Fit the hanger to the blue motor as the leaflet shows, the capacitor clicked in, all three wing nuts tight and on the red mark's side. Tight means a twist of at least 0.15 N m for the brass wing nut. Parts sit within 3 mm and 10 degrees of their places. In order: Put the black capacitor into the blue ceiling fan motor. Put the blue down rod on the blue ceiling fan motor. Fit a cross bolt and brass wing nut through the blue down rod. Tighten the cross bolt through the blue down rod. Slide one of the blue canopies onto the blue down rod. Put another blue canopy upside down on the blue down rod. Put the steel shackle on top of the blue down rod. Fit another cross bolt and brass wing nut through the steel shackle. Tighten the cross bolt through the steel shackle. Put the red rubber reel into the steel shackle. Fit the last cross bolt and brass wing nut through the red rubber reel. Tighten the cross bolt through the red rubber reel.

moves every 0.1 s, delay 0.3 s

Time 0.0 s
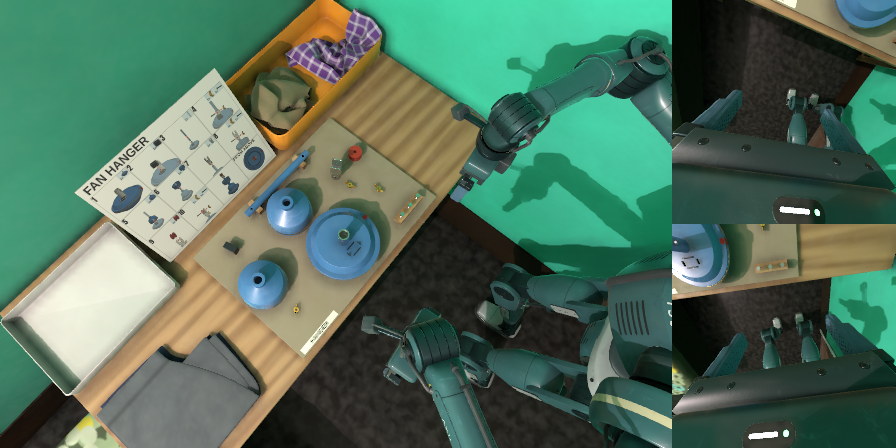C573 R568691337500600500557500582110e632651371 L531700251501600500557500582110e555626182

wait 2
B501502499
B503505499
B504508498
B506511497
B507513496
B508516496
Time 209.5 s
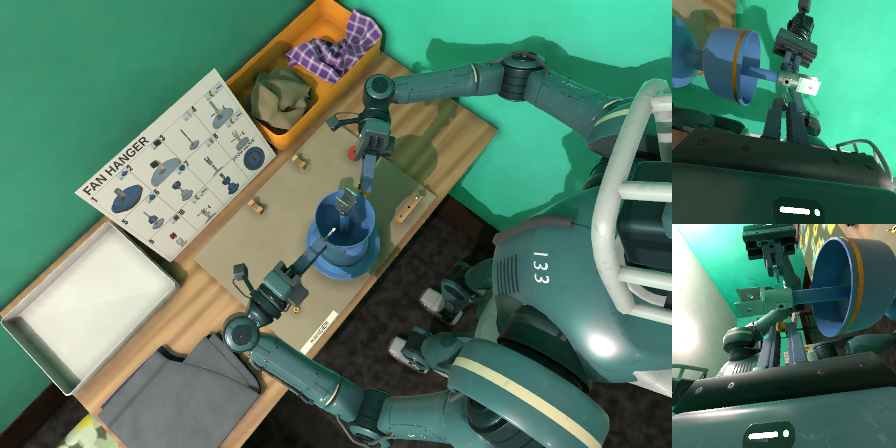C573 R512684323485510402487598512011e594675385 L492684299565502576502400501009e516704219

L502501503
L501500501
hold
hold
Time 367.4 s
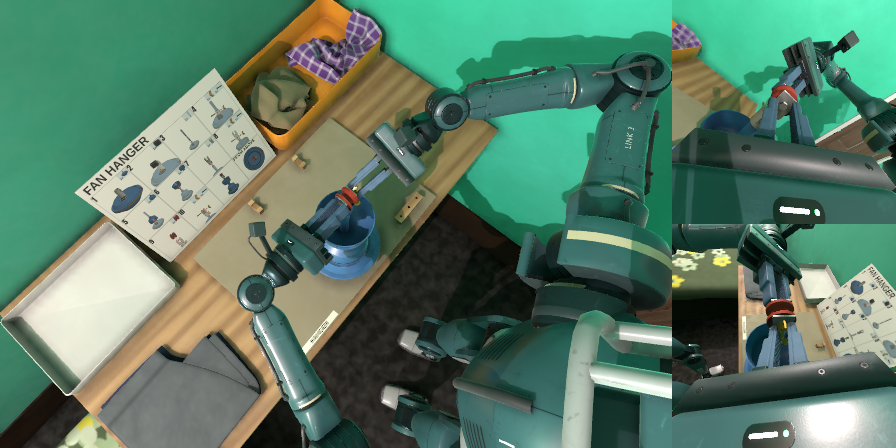C573 R505674320428550452432466565011e619639353 L501673313568500574557437447018e499686208

L500501500464500461500
L500500500464499461500
L500500500465499462500
L500500500465500462500e493494496
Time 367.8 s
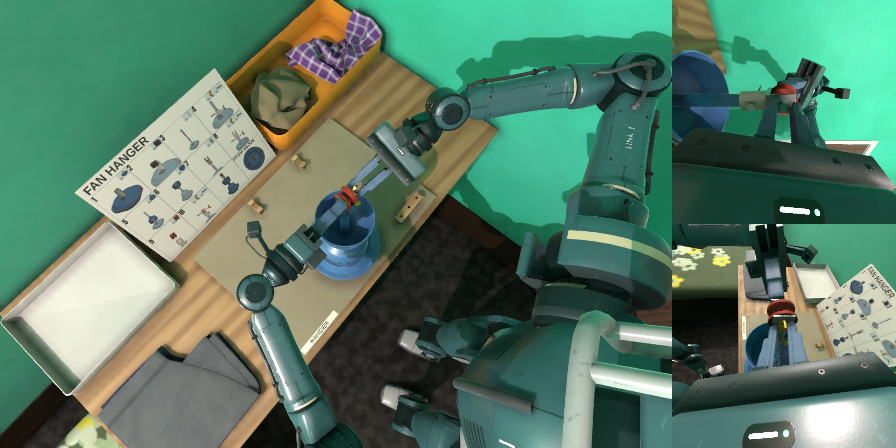C573 R505674321428550452433466565011e619639353 L501673313568500573509401492018e497685207

L500500501464500461500
L500500501464499461500
L500501500465499461500
L500499500466500462500
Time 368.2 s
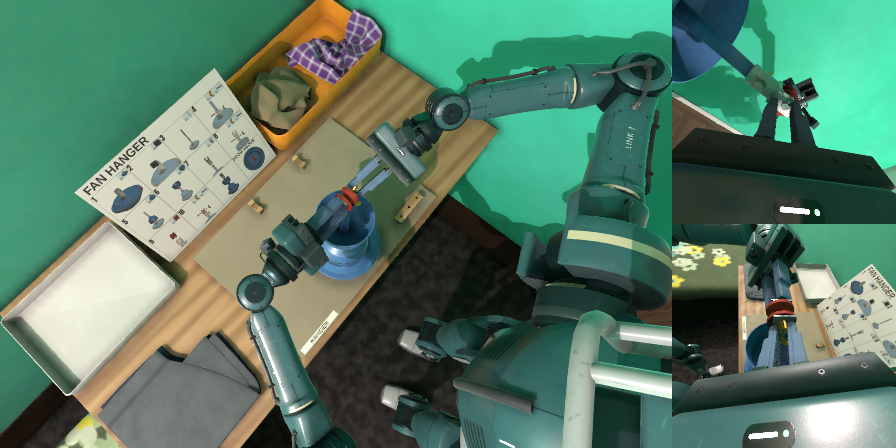C573 R505674320428550452432466565011e619639353 L501673313568500573462414535018e495683205

L500499500475500472500e494494497
L500500500488500487500
L501500500
L501500500500500500482
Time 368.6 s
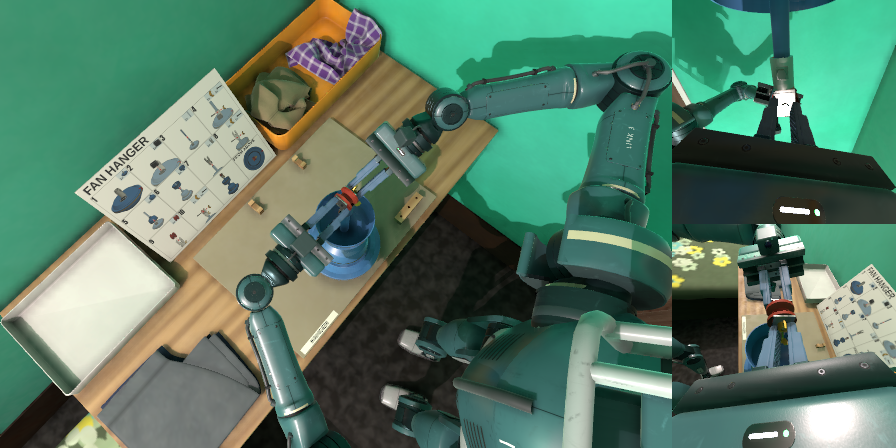C573 R505674320428550452432466565011e619639353 L501673313568500574429473565018e493682204

hold
L500500500
hold
hold
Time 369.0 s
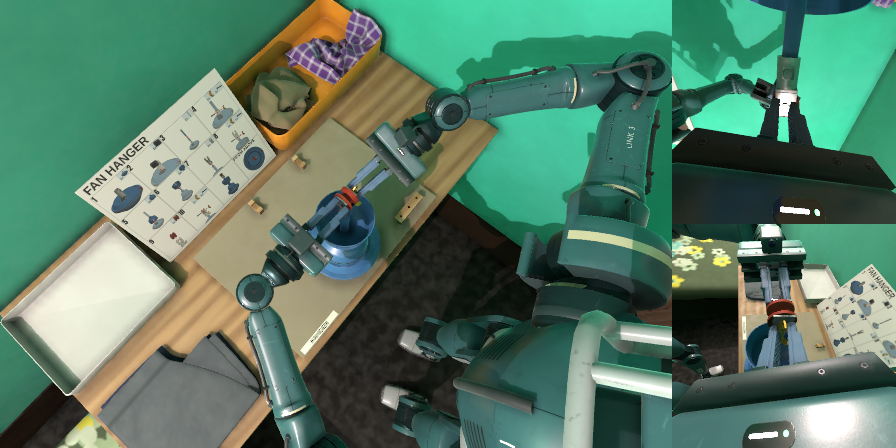C573 R506674320428550452432466565011e619638353 L501672313568499574427488567011e492680203

hold
hold
hold
L501500500514500516500
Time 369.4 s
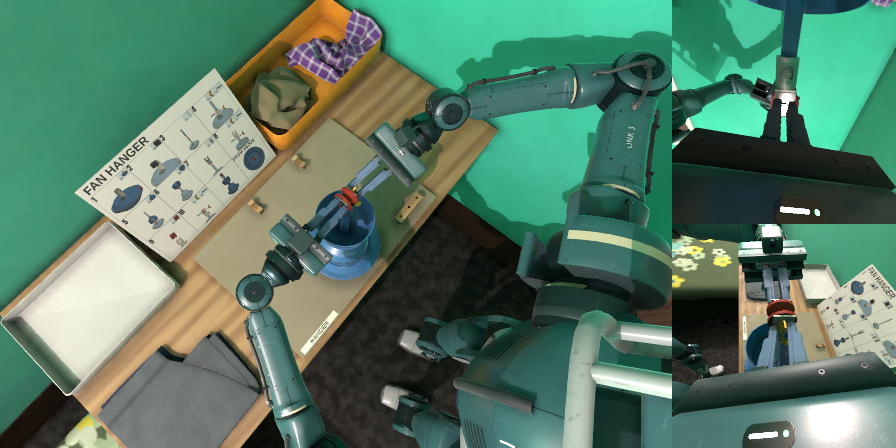C573 R505674320428550452432466565011e619638353 L501672313568499574427488567009e492680203

L501500500529501532500
L501500500536501540500
L501500500537501540500
L501500500538501541500
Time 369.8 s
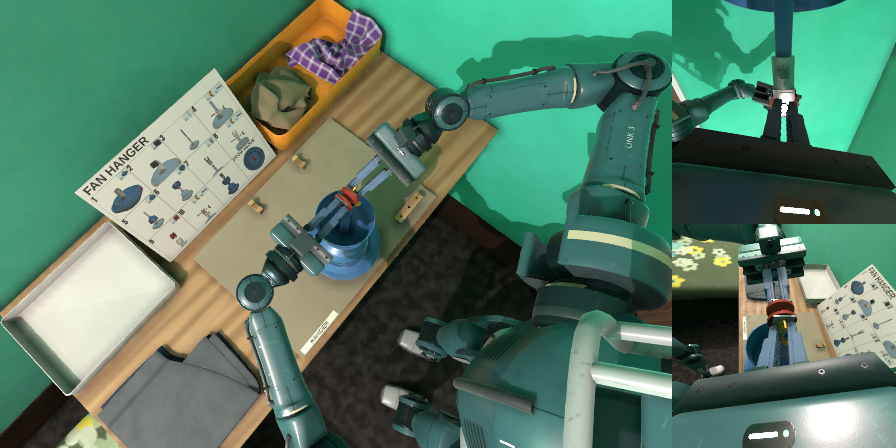C573 R505674320428550451432466565011e619638353 L501673313567500574430469564009e492681204

L501500500538501541500e504503503
L501500500538500541500
L500500500535500538500
L500500501522500524500
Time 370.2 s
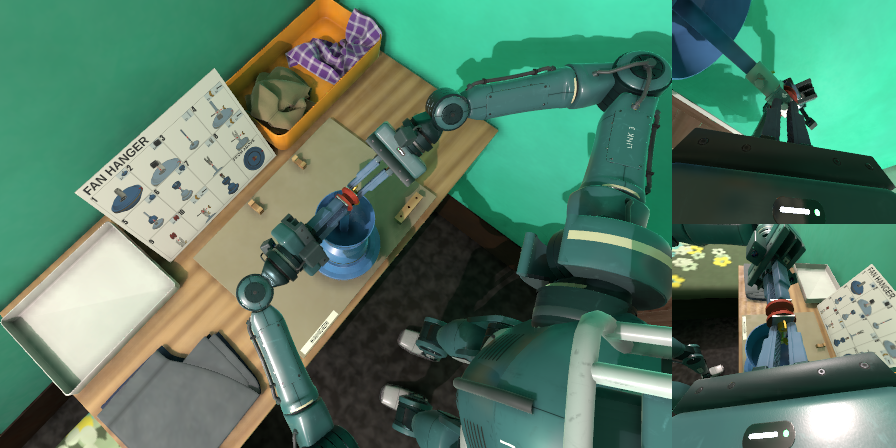C573 R506674320428550452432466565011e619638353 L501672313568500574466411531010e495683206

L500500501
L500500500502500502500
hold
hold
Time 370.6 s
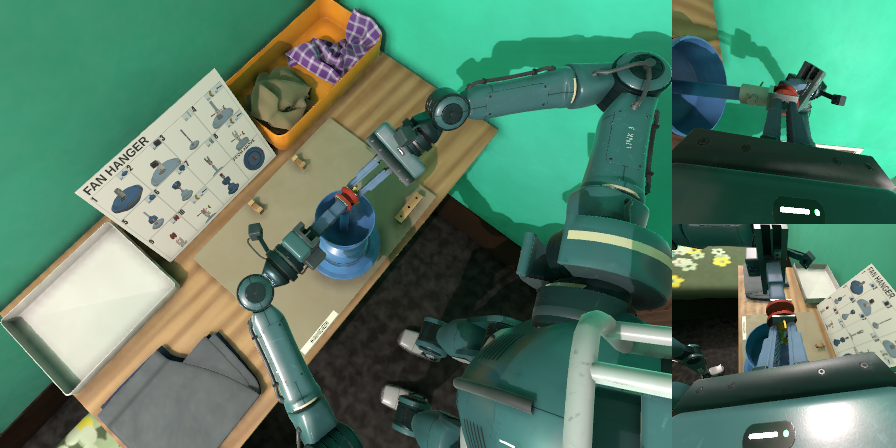C573 R505674321428550452432466565011e619639353 L501673313568500574508401493009e497685207

L500500501
hold
L500500501509500509500
L500500501523500524500
L500500500533500536500
L501499500537500540500
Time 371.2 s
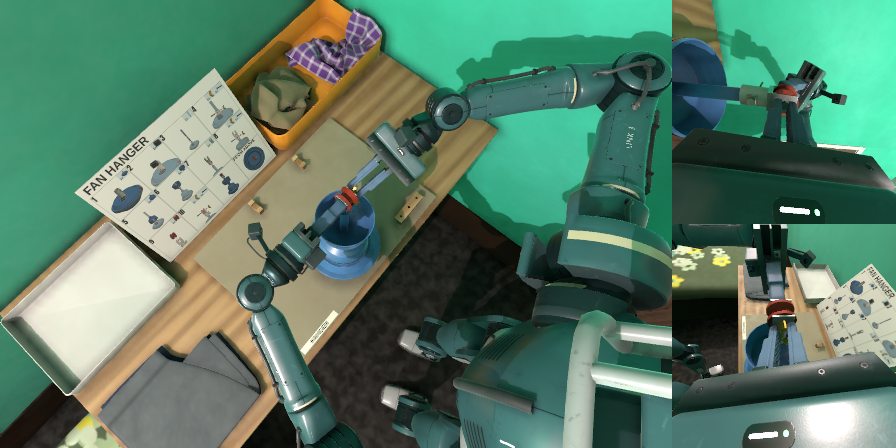C573 R505674320428550452432466565011e619639353 L501673313568500573509401491009e497685207

L501499500538500540500e503502502
L501499500538501540500
L501499500537501540500
L501499500537501541500
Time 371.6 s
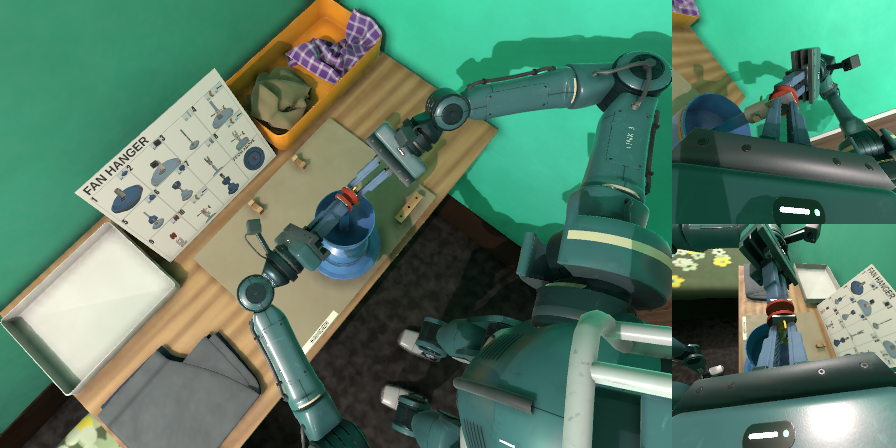C573 R505674320428550452432466565011e619639353 L501673313567500574554431451010e499686208

L501499500530501532500
L501499500516501516500
hold
hold
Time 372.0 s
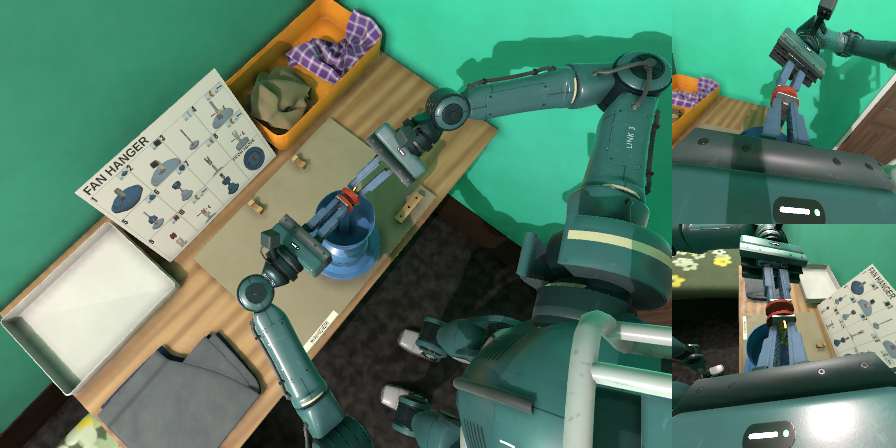C573 R506674320428550452432466565011e619639352 L501673313567500574574492433010e501687209

L501499500500500500500
hold
R499500500500500500514 L501500500500500500515
R499500500500501500509 L501500500500500500509
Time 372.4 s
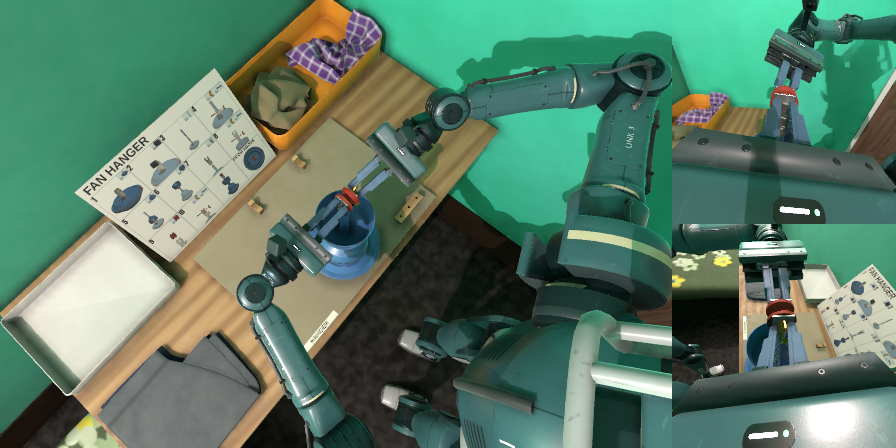C573 R506674320428550451432466565011e619639353 L501673313568500574573512433010e501687210

hold
hold
R500500500500500500503 L500500500
R504497503 L497500496
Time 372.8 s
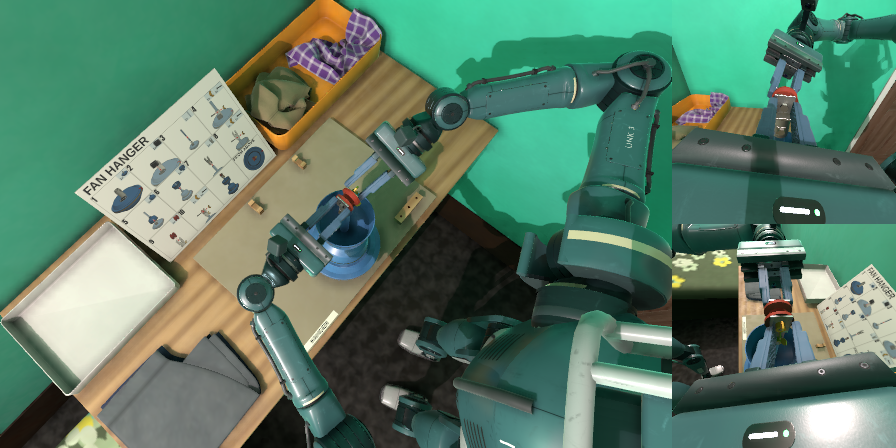C573 R505674320428550452432466565020e619638353 L501672313567500574573512433019e501687209

R509494506500500500504 L492500491500500500503
R516488511 L484500483
R523484515 L478500476
R526481518 L475500472
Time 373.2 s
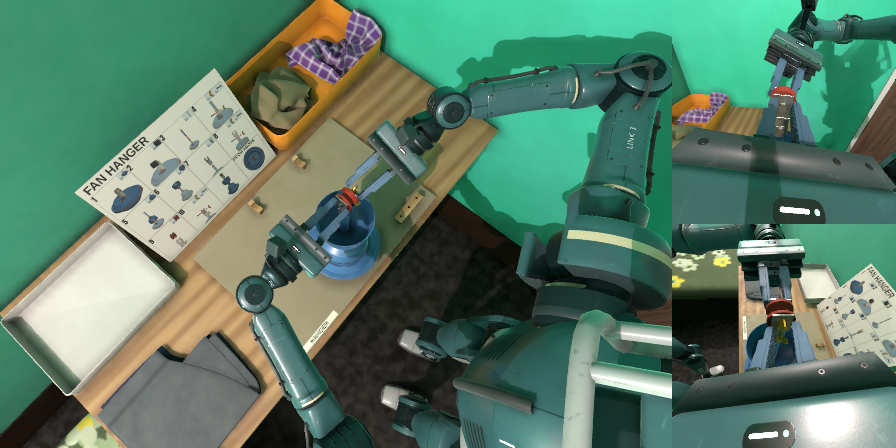C573 R506673321428550452432466565026e620639352 L500672312568500574573512433019e501687209

R527482518e523509485 L475500472
R524483517e518509487 L477500476
R519487514e513507490 L481499480
R513491509 L487499486
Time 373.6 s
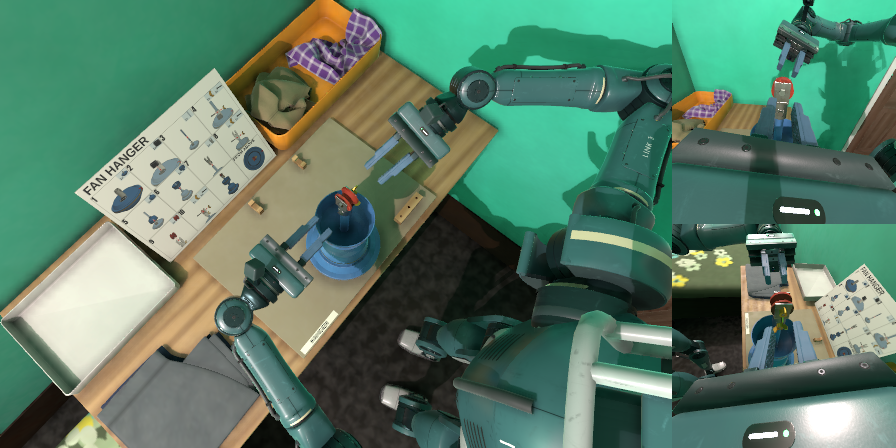C573 R516667327428550452433466565026e629640347 L491673302567500574573512433022e498688204

R508494506 L492500491
R504497503 L496500496
hold
hold
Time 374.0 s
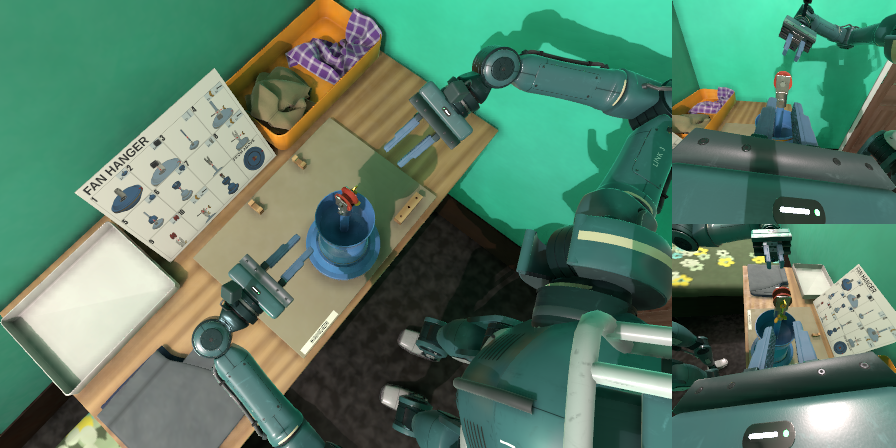C573 R523662332428550452433466565026e635643343 L484673294568500574573512433022e495687199

R500500500
hold
hold
hold
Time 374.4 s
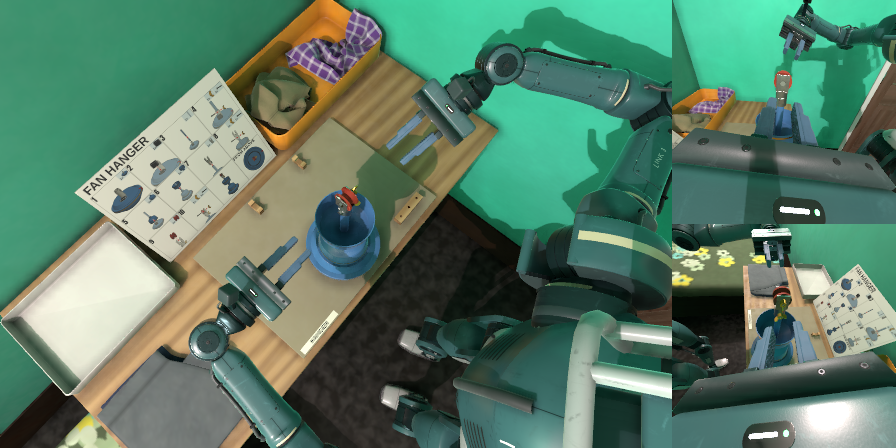C573 R524661333428550452432466565026e636643342 L483672294568500574573512433022e494687198

hold
hold
hold
hold
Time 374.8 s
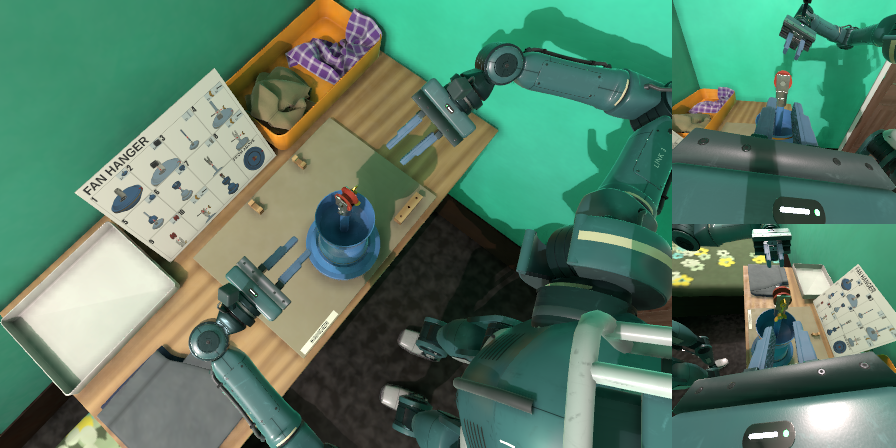C573 R524661333428550452432466565026e636643342 L483672294568500574573512433022e494687198

hold
hold
hold
hold
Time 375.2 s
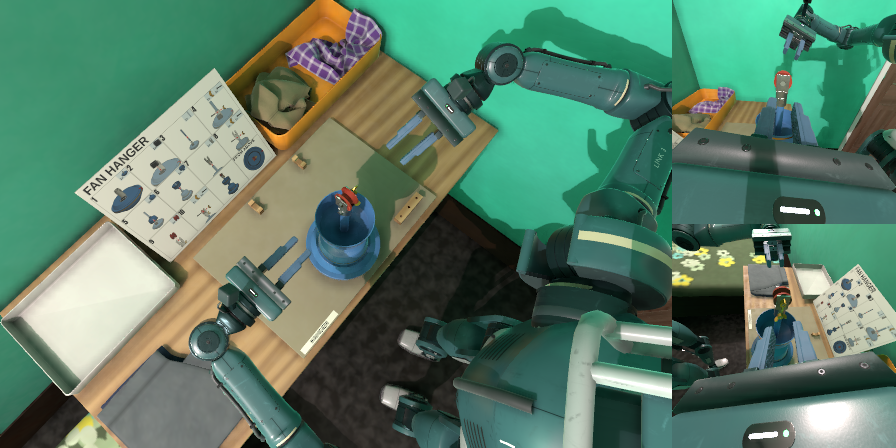C573 R524661333428550452432466565026e636643342 L483672294568500574573512433022e494687198

done
